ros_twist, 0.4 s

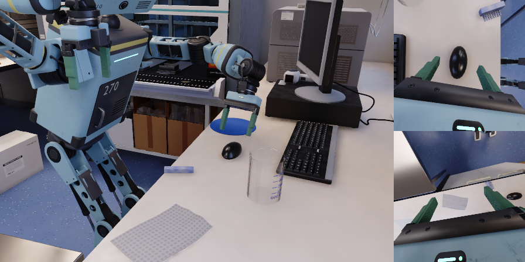R 346 -462 321, 0 0 -100, 0 100 0, 110. L 613 -86 85, -10 -48 -87, -98 21 -1, 88. Camera 847 -1095 514, -32 86 -39, 94 35 1

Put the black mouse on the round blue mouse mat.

right_twist: {linear: {x: 0.000, y: 0.000, z: 0.000}, angular: {x: 0.00, y: 0.00, z: 0.00}}
right_gripper: {position: 0.110}
left_twist: {linear: {x: 0.002, y: -0.001, z: -0.013}, angular: {x: 0.00, y: 0.04, z: 0.04}}
left_gripper: {position: 0.088}
